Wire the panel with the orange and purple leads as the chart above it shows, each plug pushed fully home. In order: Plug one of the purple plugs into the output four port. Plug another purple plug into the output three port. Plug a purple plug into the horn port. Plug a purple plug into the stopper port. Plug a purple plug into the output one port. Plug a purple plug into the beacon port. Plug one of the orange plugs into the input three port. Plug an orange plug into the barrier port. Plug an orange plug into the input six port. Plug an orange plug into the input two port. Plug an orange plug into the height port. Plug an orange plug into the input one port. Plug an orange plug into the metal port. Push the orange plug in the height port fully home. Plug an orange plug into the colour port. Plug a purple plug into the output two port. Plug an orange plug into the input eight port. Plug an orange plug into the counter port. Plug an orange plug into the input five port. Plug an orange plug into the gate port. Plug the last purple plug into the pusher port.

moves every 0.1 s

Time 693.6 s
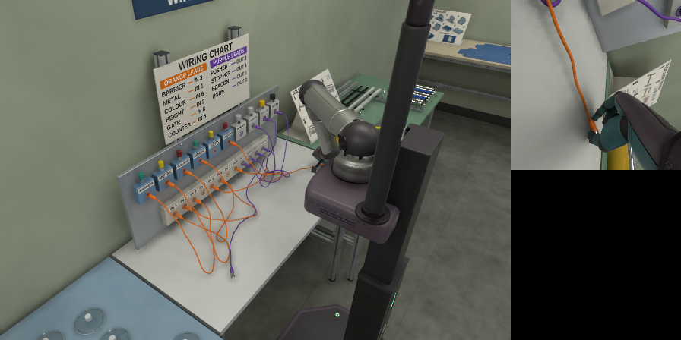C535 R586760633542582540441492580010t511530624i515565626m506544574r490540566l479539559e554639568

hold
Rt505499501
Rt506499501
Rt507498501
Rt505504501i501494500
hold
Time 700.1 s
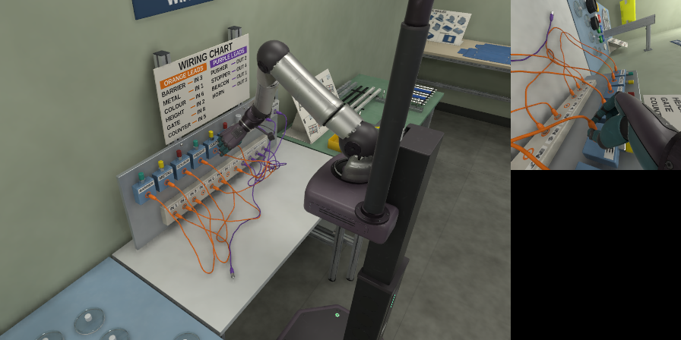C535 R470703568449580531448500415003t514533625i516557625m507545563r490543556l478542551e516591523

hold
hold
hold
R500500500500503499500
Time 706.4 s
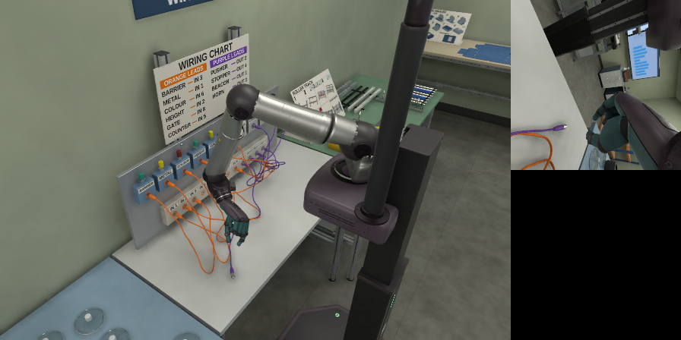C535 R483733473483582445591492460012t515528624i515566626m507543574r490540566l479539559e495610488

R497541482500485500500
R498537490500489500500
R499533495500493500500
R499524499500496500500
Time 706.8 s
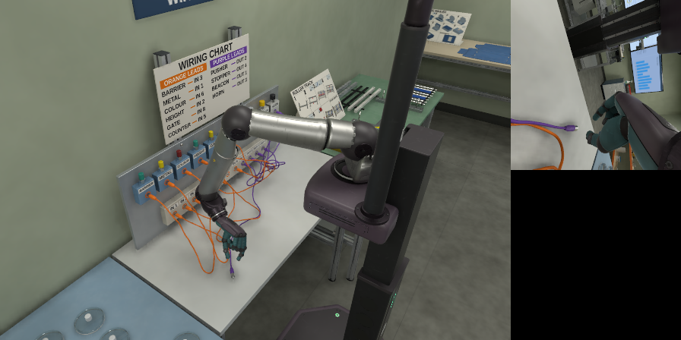C535 R483746470491582443596491472012t515528624i515566626m507543574r490540566l479539559e491624483

R500513500500498501500
R501505501
hold
hold
hold
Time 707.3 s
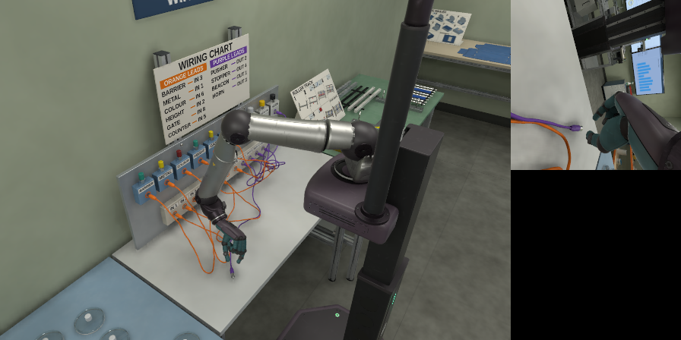C535 R482749470491582443596492473012t515528624i515566626m507543574r490540566l479539559e491627483

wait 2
R499506498
R497514496
R497522495
R498525495
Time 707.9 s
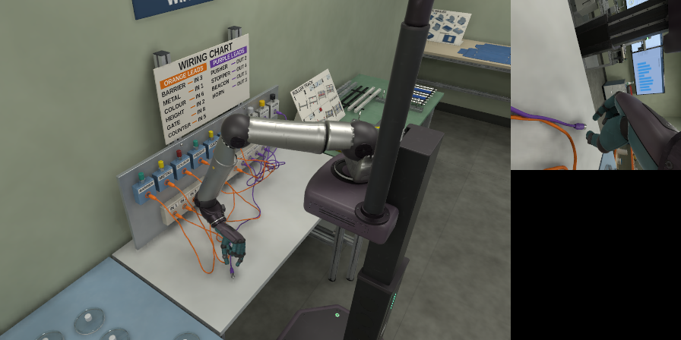C535 R481753469491582443596492473012t515528624i515566626m507543574r490540566l479539559e490631483

R500525496
R501521498
R501513499
R501506500
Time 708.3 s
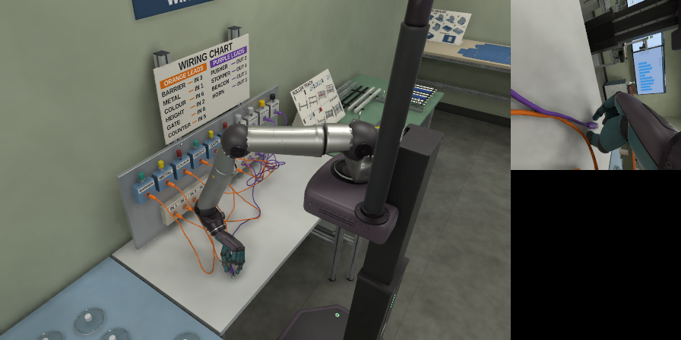C535 R481760468491582443596492473012t514528624i515566626m507543574r490540566l479539559e490639483

hold
Rt502499501
Rt503499501
Rt504498501
Rt503503501i500495500
R502501499500499499500
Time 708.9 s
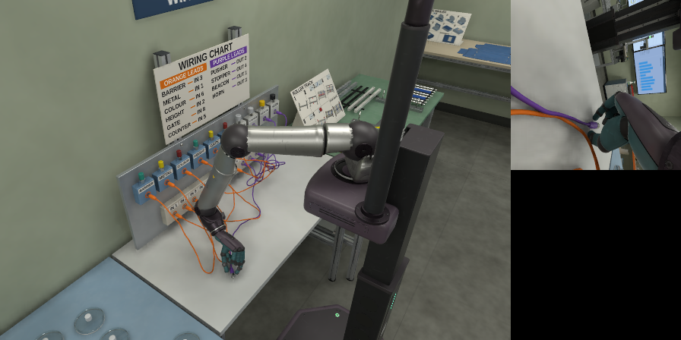C535 R481760468490582443596492473010t512529624i515565626m507543574r490540566l479539559e490639483

Rt503504501i501494500
Rt503505500i501494500
Rt503506500i501494500
Rt503503499i500498499
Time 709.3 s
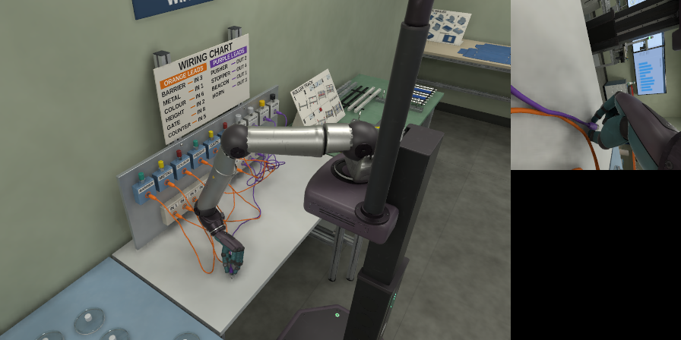C535 R481760468491582443596492474005t512532625i516560626m507543574r490540566l479539559e490639483

Rt504512496i501489496m500500499r500500499l500500499
Rt505522492i503481491m500500497r500500497l500500497
Rt506527489i505476489l501500497
Rt506525490m500500497r500500497
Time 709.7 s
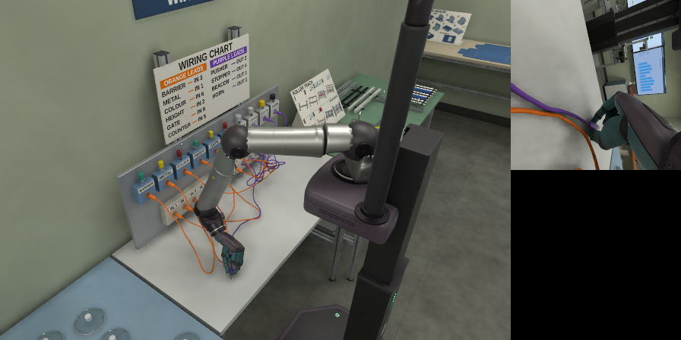C535 R481760468491582443596492474002t512534624i516558625m507543571r490540564l479539557e490639483

Rm500500497r500500497l501501498
Rm500500497l501500498
Rm500500497r500500497l500500498
Rm500500497r500500497l500500498
hold
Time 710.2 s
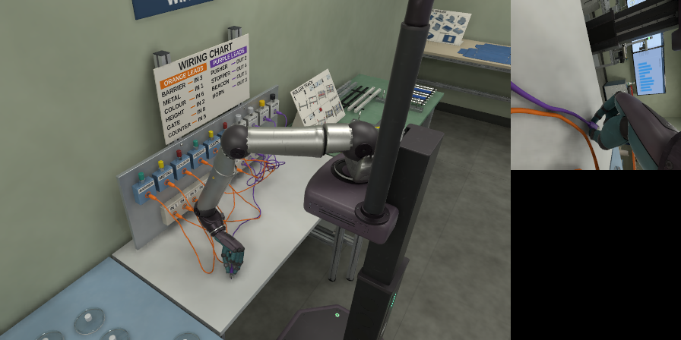C535 R481760468492582443596491474001t512535624i516558625m507544567r490540560l479539554e490639483

Rm500500497r500501497l500501498
R503499501t506527489i505474488m500500497
R506490503500502501500t507529487i506472486
R510478505501504501500m500501498r499501499l500501499
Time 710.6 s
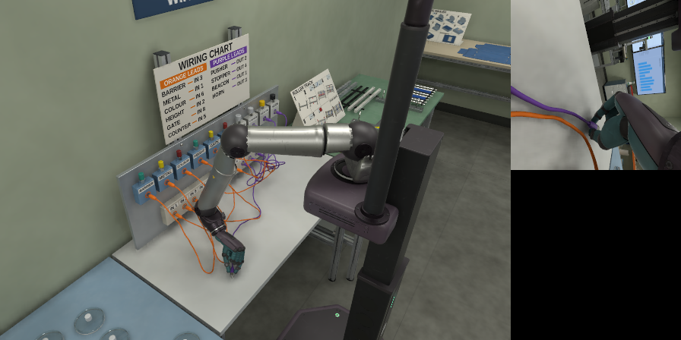C535 R482759468491582443596492473001t513535624i516558625m507544564r490541557l479540552e490638483

R513463507500507501500t506526489i505475488
R517455510500510501500t504518494i503482493l500501499
R522453518500516501500t503513496i502487495m500501499r500501499l500501499
R529456527501523502500
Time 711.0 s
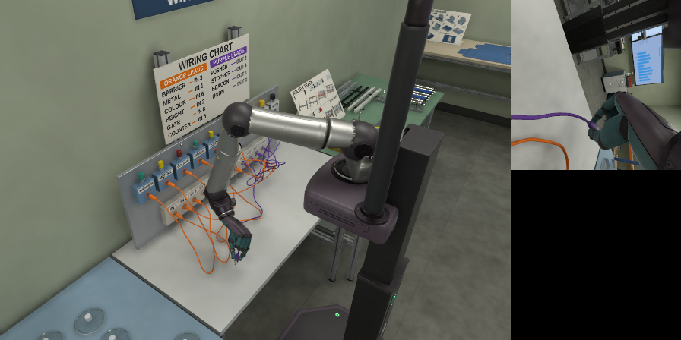C535 R487745472482582445591493460003t514534624i516559625m507545562r490542556l478542551e492623486

R536461538501531503500r500502499
R541465545501537504500
R542467549502541504500
R541467549503542503500
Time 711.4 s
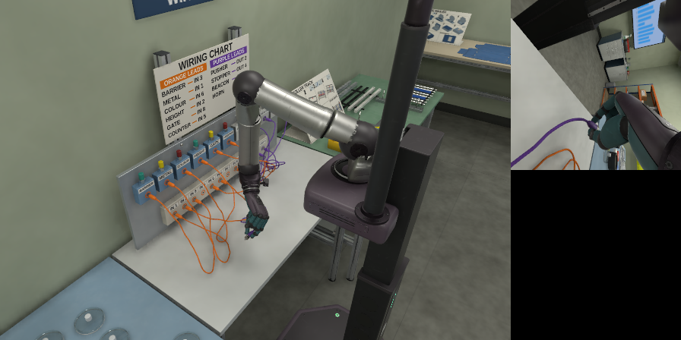C535 R499733488457581461566498424003t514534624i516559625m507545562r490543555l478542550e499606502

R538468549503542503500
R536468550503541503500t502515495i503485494m499500501
R534469554504540502500t501513496i502486495
R532469556504539502500
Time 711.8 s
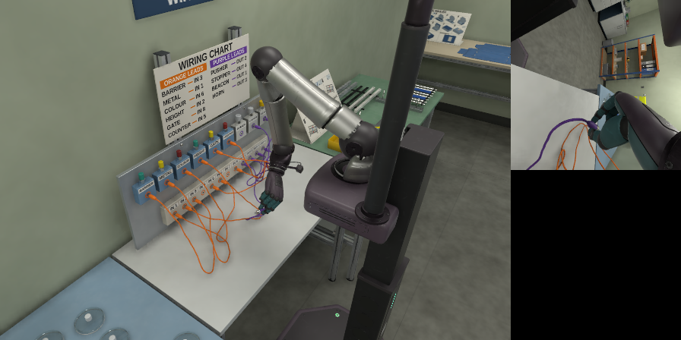C535 R510722507442581489522503403003t513534624i516558625m506545563r490543555l478542550e511595519

R530471558504537501500i502486495
R528472558503534501500
R525475561503532501500
R522477562503530500500
